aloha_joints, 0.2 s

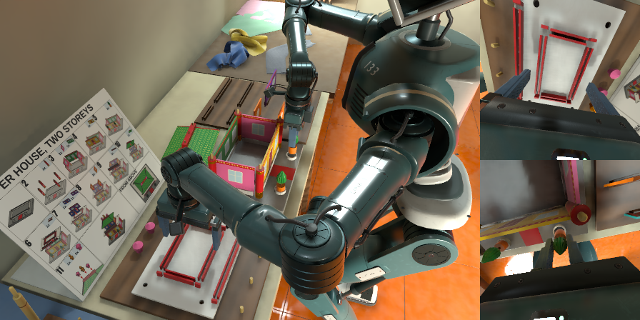R joints 95 22 -104 128 -93 78 -73, 282 -40 76, 0 -1 -100, -1 -100 1, 25. L joints 85 71 -93 104 -93 83 -58, 430 371 72, 0 0 -100, 100 -1 0, 110. Torso joints 303. Base. Camera 170 835 749, 23 -72 -65, -95 -30 0
[1.489, 1.243, -1.622, 1.812, -1.627, 1.450, -1.006, 1.00, 1.661, 0.376, -1.812, 2.235, -1.632, 1.362, -1.276, 0.23, 0.303, 0.000, 0.000, 0.000]

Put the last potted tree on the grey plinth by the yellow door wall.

[1.489, 1.243, -1.622, 1.812, -1.627, 1.450, -1.006, 1.00, 1.666, 0.325, -1.821, 2.195, -1.607, 1.399, -1.270, 0.01, 0.303, 0.000, 0.000, 0.000]
